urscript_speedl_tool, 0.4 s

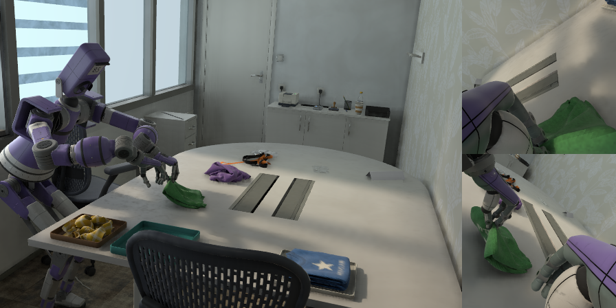R -284 619 1813, 16 98 14, 73 -21 65, 27, tips 15 26 124, 21 68 125, 4 67 125, -13 69 122. L -234 680 2037, 21 98 0, -98 21 1, 0, tips 16 -35 125, 20 -50 126, 8 -50 126, -13 -47 122. Base. Camera 782, 1 26 97, 100 -6 0

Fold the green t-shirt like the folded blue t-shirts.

speedl(in_tool([0.000, 0.000, 0.000, 0.00, 0.00, 0.00]), a=5) # right
rq_move(184) # right
set_thumb([0.000, 0.000, 0.000]) # right
set_index([0.000, 0.000, 0.000]) # right
set_middle([0.000, 0.000, 0.000]) # right
set_ring([0.000, 0.000, 0.000]) # right
speedl(in_tool([0.000, -0.065, -0.073, 0.00, 0.01, 0.04]), a=5) # left
rq_move(255) # left
set_thumb([0.000, 0.000, 0.000]) # left
set_index([0.000, 0.000, 0.000]) # left
set_middle([0.000, 0.000, 0.000]) # left
set_ring([0.000, 0.000, 0.000]) # left
set_base([0.000, 0.000, 0.000])
